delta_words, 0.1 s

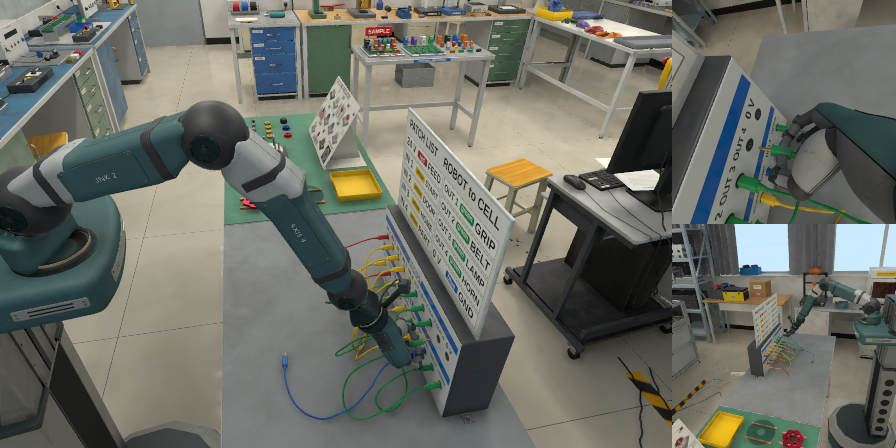R 180 736 594, 61 57 55, 14 61 -78, 2, tips 18 34 107, 21 56 108, 6 45 62. Base. Camera 889, 1 58 81, 100 -1 0

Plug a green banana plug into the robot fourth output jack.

R right 2 up 1 tipright 1 close 2t501512494i500488493m500500500 B500500500
